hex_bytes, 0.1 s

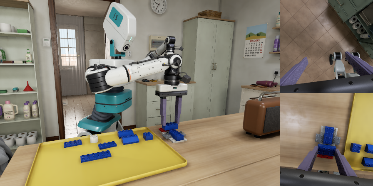R 135 257 709, 0 100 0, -94 0 -35, 57. L 232 98 1343, 0 100 -1, -17 -1 -99, 128. Base. Camera 315, 0 18 98, 100 -1 0

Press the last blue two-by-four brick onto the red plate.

80680B817800800800A21800800800800800800000800800800
